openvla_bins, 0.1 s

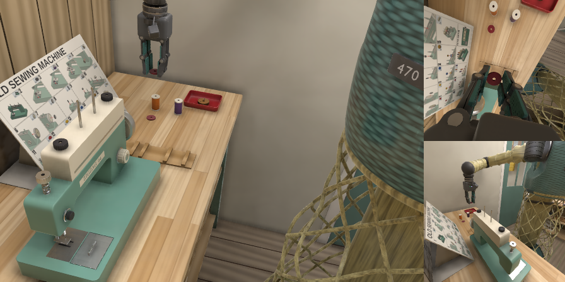R -160 -210 1042, -9 81 58, 97 20 -13, 29. Base. Camera 694, 9 -81 -58

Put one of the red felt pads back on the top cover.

125 124 113 128 128 128 55 128 128 128
